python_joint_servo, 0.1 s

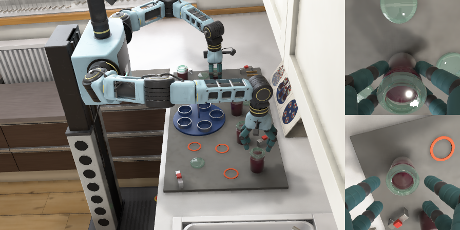R joints 108 38 -121 55 -67 82 24, 601 -349 122, 0 0 -100, -98 21 0, 53, tips 19 -35 131, 19 35 131, -19 35 131, -19 -34 131. L joints 92 49 -97 103 -90 84 -38, 475 194 68, 0 0 -100, -4 -100 0, 32, tips 19 24 131, 19 -25 131, -19 -28 131, -19 27 132. Torso joints 729. Base. Camera 456 -1433 1064, -10 80 -59, 99 5 -9
right.servo_j([1.883, 0.657, -2.118, 0.961, -1.171, 1.430, 0.419])
right.gripper.move(0.053)
right.move_thumb(0.019, -0.035, 0.131)
right.move_index(0.019, 0.035, 0.131)
right.move_middle(-0.019, 0.035, 0.131)
right.move_ring(-0.019, -0.034, 0.131)
left.servo_j([1.606, 0.852, -1.696, 1.804, -1.578, 1.468, -0.659])
left.gripper.move(0.032)
left.move_thumb(0.019, 0.024, 0.131)
left.move_index(0.019, -0.025, 0.131)
left.move_middle(-0.019, -0.028, 0.131)
left.move_ring(-0.019, 0.027, 0.132)
torso.move(0.729)
base.move(0.000, 0.000, 0.000)

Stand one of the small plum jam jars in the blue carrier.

right.servo_j([1.883, 0.657, -2.118, 0.961, -1.171, 1.430, 0.420])
right.move_ring(-0.019, -0.035, 0.131)
left.gripper.move(0.014)
left.move_thumb(0.019, 0.017, 0.128)
left.move_index(0.019, -0.013, 0.127)
left.move_middle(-0.019, -0.013, 0.127)
left.move_ring(-0.019, 0.013, 0.128)
